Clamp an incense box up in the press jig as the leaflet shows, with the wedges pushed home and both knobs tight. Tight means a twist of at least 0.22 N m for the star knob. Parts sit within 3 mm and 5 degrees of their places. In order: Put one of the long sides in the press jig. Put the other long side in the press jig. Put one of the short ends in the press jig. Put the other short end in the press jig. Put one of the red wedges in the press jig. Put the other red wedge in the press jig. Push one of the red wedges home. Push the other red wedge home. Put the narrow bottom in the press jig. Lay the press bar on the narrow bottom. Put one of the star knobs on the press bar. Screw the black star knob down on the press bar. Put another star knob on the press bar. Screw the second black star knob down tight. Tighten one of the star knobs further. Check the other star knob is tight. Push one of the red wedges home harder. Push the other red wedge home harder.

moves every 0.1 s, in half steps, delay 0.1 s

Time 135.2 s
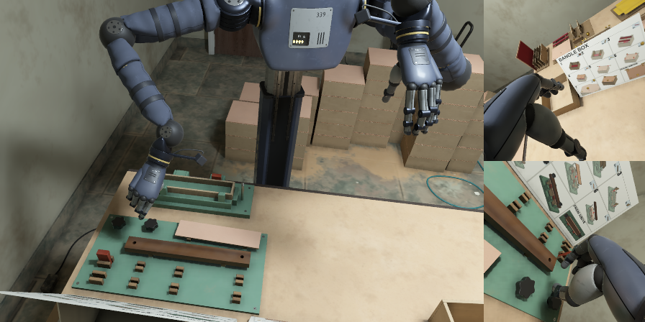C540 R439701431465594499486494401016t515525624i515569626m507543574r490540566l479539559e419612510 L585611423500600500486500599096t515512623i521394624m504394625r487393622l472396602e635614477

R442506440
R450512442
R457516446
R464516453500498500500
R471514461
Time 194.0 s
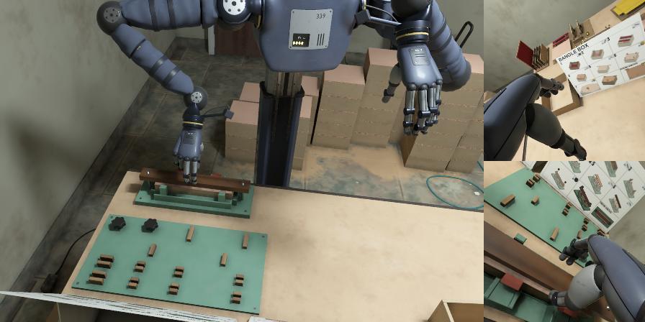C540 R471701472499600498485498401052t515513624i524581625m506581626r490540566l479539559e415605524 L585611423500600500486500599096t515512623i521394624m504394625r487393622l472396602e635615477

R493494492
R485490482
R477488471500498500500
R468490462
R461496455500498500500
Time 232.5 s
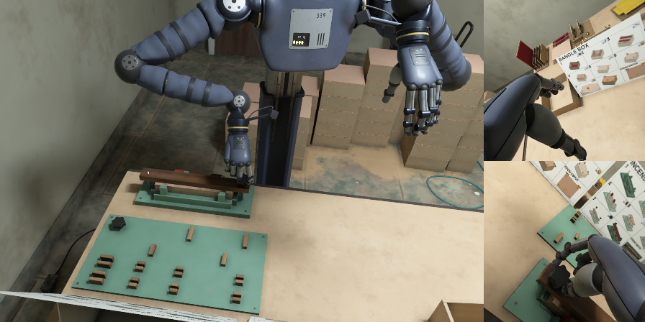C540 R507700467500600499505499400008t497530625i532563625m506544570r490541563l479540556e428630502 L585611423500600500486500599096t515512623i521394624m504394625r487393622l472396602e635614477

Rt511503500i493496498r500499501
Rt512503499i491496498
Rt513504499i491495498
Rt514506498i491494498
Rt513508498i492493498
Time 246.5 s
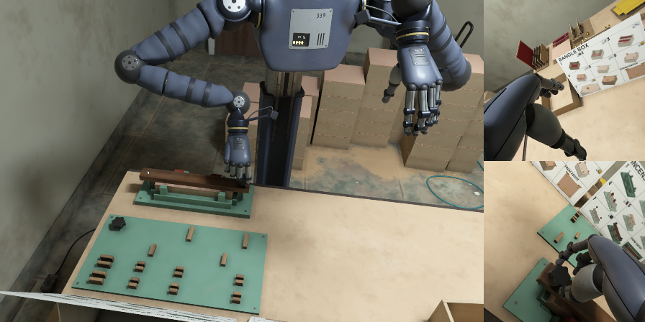C540 R507700467500600499505499400016t503525625i525567625m506544571r490540564l479540557e428630502 L585611423500600500486500599096t515512623i521394624m504394625r487393622l472396602e635614477

Rt513508498i492493498
Rt511510498
Rt506499500i496502500
Rt504496500i498505500
Rt502495500i499506500
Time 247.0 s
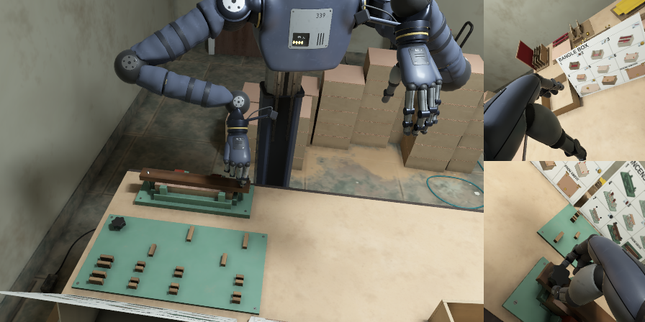C540 R507700467500600499505499400021t514521625i515571625m506544571r490540564l479540557e428630502 L584611423500600500486500599096t515512623i521394624m504394625r487393622l472396602e635614477

Rt496497500i504504500
Rt487501500i512500500
Rt481506500i518494500
Rt482509499i517491500
Rt490510499i509491499
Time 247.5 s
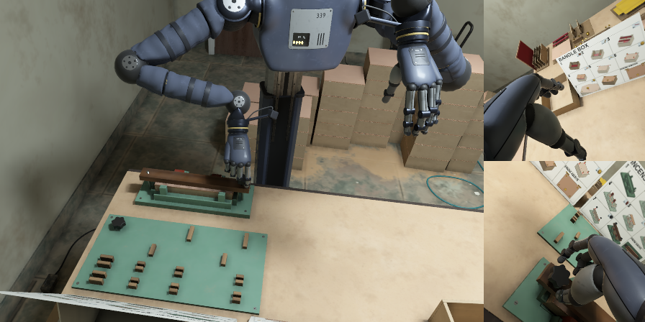C540 R507700467500600499505499400023t500520625i529572625m506544571r490540564l479540557e428630502 L585611423500600500486500599096t515512623i521394624m504394625r487393622l472396602e635614477

Rt500511500i500490499
Rt507512500i494489498
Rt510508501
Ri495494498
Rt509504500i495495498
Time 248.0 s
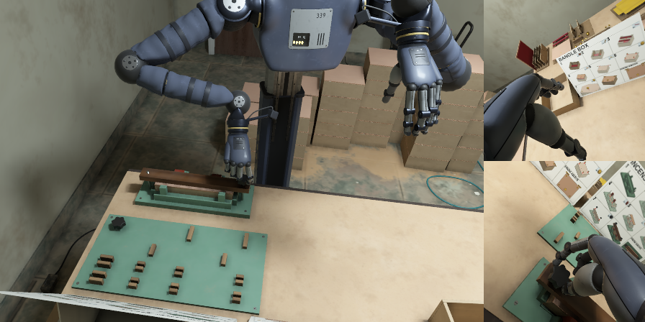C540 R507700467500600499505499400007t497531625i532563625m506544571r490540564l479540557e428630502 L585611423500600500486500599096t515512623i521394624m504394625r487393622l472396602e635614477

Rt510503499i493496498
Rt512503499i492496498
Rt513504499i491496498
Rt513506498i491495498
Rt513507498i492494498
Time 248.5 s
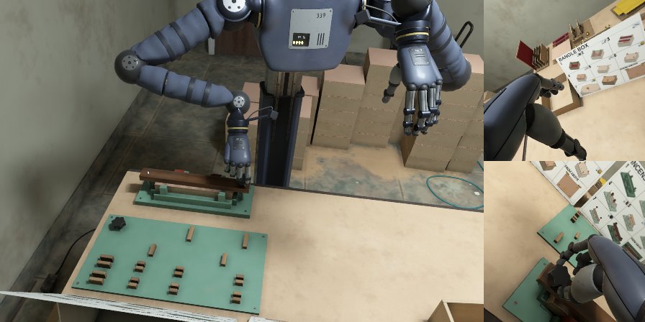C540 R507700467500600499505499400016t505524625i523568625m506544571r490540564l479540557e428630502 L585611423500600500486500599096t515512623i521394624m504394625r487393622l472396602e635614477

Rt511509498i493493499
Rt506499500i495502500
Rt504497500i497504500
Rt503495500i499506500
Rt499496500i502505500
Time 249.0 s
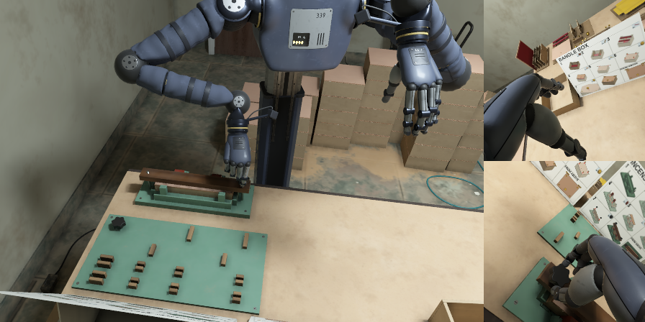C540 R507700467500600499505499400022t515520625i514572625m506544571r490540564l479540557e428630502 L585611423500600500486500599096t515512623i521394624m504394625r487393622l472396602e635614477

R500502500t491499500i509502500
Rt483504500i516496500
Rt480509499i518492500
Rt486510499i512491500
Rt496510500i503491499
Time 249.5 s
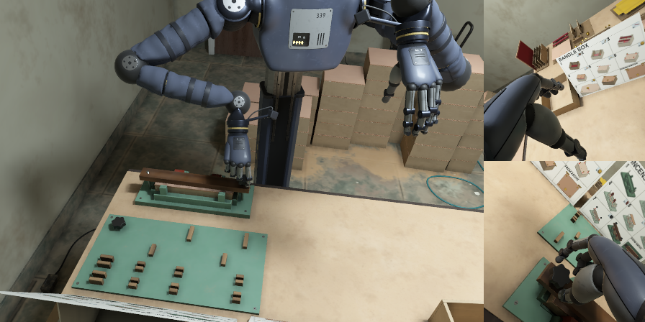C540 R507700467500600499505499400019t497522625i532570625m506544571r490540564l479540557e428630502 L585611423500600500486500599096t515512623i521394624m504394625r487393622l472396602e635614477

Rt505511500i496489498
Rt509511500i494489498
Rt509506501i495493499
Rt508504500
Rt509503500i493495498
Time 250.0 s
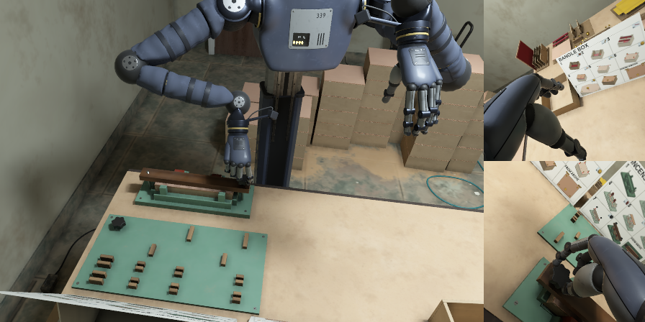C540 R507700467500600499505499400007t498531625i532563625m506544571r490540564l479540557e428631502 L585611423500600500486500599096t515512623i521394624m504394625r487393622l472396602e635614477

Rt510503499i492496498
Rt512503499i491496498
Rt513505499i491495498
Rt513506498i492494498
Rt512508498i493493498
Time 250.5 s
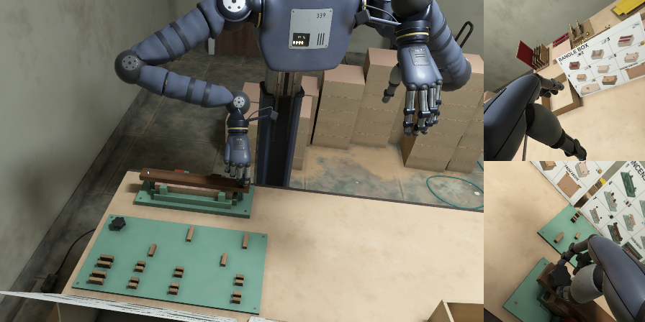C540 R507701467500600499505499400016t507524625i521568625m506544571r490540564l479540557e428630502 L585611423500600500486500599096t515512623i521394624m504394625r487393622l472396602e635614477

Rt510509498
Rt505498500i497503500
Rt503495500i498506500
Rt501495500i499507500
Rt494497500i505504500
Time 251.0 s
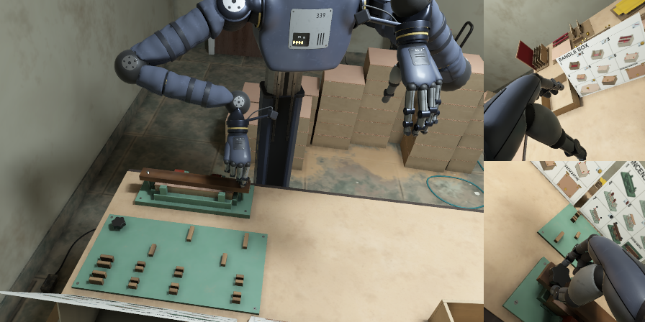C540 R507700467500600499505499400023t516520625i514573625m506544571r490540564l479540557e428630502 L585611423500600500486500599096t515512623i521394624m504394625r487393622l472396602e635614477

Rt485501500i513499500
Rt480507500i518493500
Rt483509499i516491500
Rt493510499i508491499
Rt503511500i499490499
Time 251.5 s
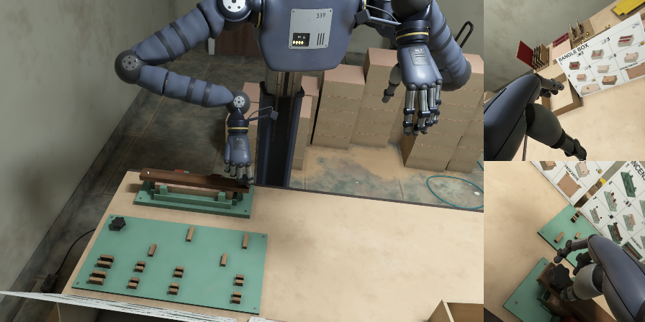C540 R507700467500600499505499400017t494524625i534568625m506544571r490540564l479540557e428630502 L585611423500600500486500599096t515512623i521394624m504394625r487393622l472396602e635614477

Rt508512500i494489498
Rt509507501i494492499
Rt508505500
Rt509504500i494495498
Rt510503499i493495497
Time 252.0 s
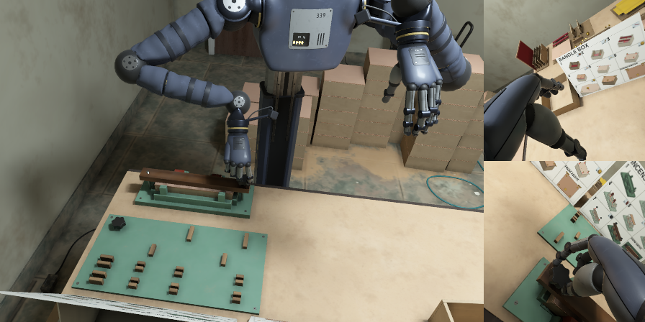C540 R507700467500600499505499400008t499530625i532564625m506544571r490540564l479540557e428630502 L585611423500600500486500599096t515512623i521394624m504394625r487393622l472396602e635614477

Rt511503499i491496498
Rt512504499i490495498
Rt513506498i491494498
Rt512507498i492493498
Rt511509498
